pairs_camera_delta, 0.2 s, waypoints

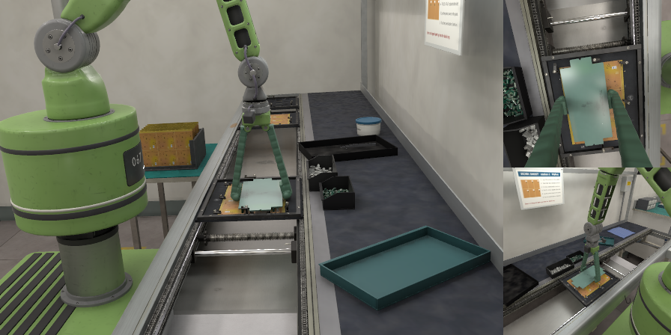R 25 68 1396, 7 96 29, -100 4 8, 109. Camera 479, -7 -96 -29

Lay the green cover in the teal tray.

position x=-2 y=-8 z=-2 rotation rx=+0.0 ry=+0.0 rz=+0.1 grip=-9
